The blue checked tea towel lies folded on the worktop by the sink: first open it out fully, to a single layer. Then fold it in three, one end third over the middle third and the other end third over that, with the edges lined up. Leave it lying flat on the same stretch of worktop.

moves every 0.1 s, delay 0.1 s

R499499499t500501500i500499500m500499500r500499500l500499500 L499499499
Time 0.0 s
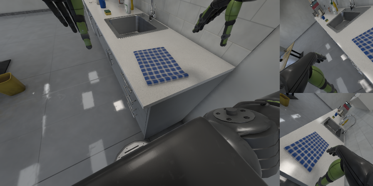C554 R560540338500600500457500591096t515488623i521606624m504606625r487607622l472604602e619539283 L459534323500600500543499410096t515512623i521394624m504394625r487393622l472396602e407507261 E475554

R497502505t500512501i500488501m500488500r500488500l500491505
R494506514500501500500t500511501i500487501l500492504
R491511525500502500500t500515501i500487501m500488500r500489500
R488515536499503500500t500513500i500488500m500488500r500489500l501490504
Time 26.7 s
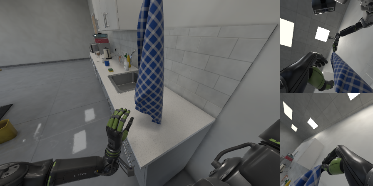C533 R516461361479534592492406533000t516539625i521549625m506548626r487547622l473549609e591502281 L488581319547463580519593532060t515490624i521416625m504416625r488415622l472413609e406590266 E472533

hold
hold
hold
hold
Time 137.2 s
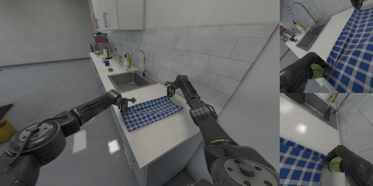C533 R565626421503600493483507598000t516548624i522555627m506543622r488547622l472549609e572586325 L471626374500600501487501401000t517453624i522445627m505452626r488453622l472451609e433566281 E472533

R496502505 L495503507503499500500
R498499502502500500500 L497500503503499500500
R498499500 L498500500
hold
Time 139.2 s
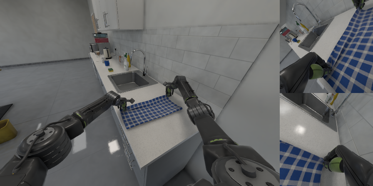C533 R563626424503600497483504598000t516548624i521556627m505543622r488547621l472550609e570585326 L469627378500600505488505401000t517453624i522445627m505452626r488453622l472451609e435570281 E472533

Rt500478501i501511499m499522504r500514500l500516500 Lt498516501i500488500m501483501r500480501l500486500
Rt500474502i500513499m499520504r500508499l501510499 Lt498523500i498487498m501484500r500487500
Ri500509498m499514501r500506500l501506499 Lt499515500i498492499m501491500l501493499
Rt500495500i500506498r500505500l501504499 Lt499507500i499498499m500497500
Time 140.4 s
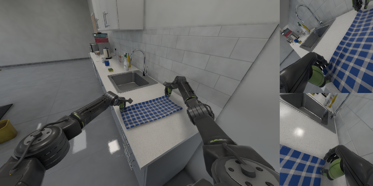C533 R562626426500600502483498598026t515526624i521567625m504568625r487568621l473570609e569586326 L466626380501600510488510401026t515473624i521433625m504433626r487432622l472430609e432571281 E472533

R493495512511500501500 L480494509509500499500
R495486509508500501500 L483486505507500499500
R497475504 L488475500505500499500
R501463496500500500500 L491464491502500500500
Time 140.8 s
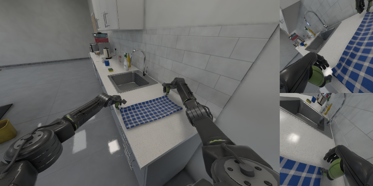C533 R559623432498599516483484597026t515526624i521567625m504568625r487568621l473570609e568587326 L458624385503598521488522403026t515473624i521433625m504433626r487432622l472430609e427572279 E472533

R506457488497500500500 L492458480498500500500
R511454480499500501500 L493456470497500500500e470472490
R514455473502500501500 L494459462e466473485
R517461468502500500500 L495465458e466478481
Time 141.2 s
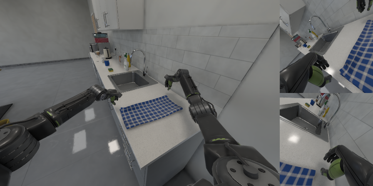C533 R562606429497599515483485597026t515526624i521567625m504568625r487568621l473570609e573583326 L455607378503598522488522403026t515473624i521433625m504433626r487432622l472430609e415562275 E472533

R518466466 L496470456e470481481
R516474469 L497477461e476485482
R513483475 L499484470
R507491484 L499492482
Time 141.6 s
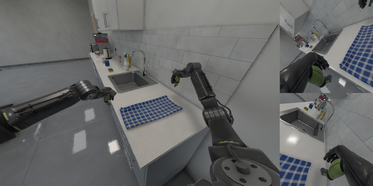C533 R569592416498599517483483597026t515526624i521567625m504568625r487568621l473570609e586584319 L453594361503598522488522403026t515473624i521433625m504433626r487432622l472430609e400553267 E472533

L499497492
R500499498
hold
hold
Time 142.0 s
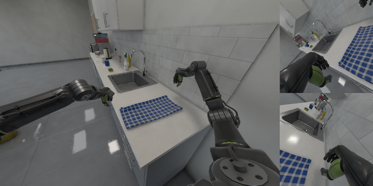C533 R571590413497599516483483597026t515526624i521567625m504568625r487568621l473570609e589584317 L453592357503598521488521403026t515473624i521433625m504433626r487432622l472430609e398552265 E472533

hold
hold
hold
hold
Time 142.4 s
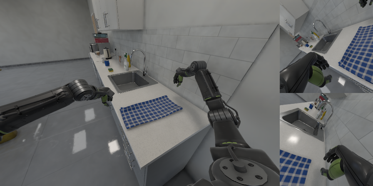C533 R571590412497599516483484597026t515526624i521567625m504568625r487568621l473570609e589584317 L453591357503598521488521403026t515473624i521433625m504433626r487432622l472430609e398552265 E472533

hold
hold
hold
hold
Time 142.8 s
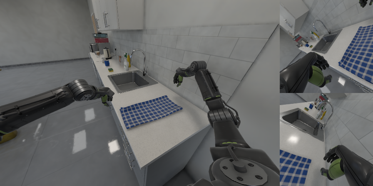C533 R571590412497599516483484597026t515526624i521567625m504568625r487568621l473570609e589584317 L453592357503598521488521403026t515473624i521433625m504433626r487432622l472430609e398552264 E472533

hold
hold
hold
hold
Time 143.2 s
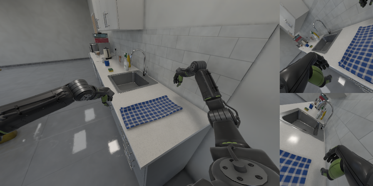C533 R571590412497599516483484597026t515526624i521567625m504568625r487568621l473570609e589584317 L453592357503598521488521403026t515473624i521433625m504433626r487432622l472430609e398552265 E472533

done
